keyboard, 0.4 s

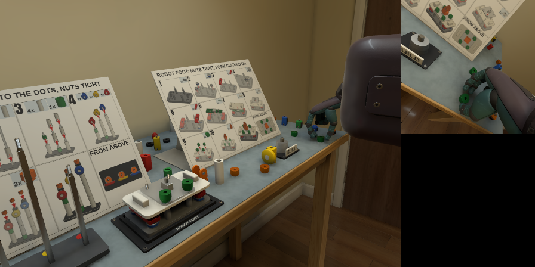R 376 306 839, 0 100 0, -68 0 73, 29, tips 15 25 125, 24 69 126, 6 69 125, -10 40 66, -21 39 60. Base. Camera 329, -2 31 95, 100 6 0

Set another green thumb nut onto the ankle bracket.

> f2 w1 x1
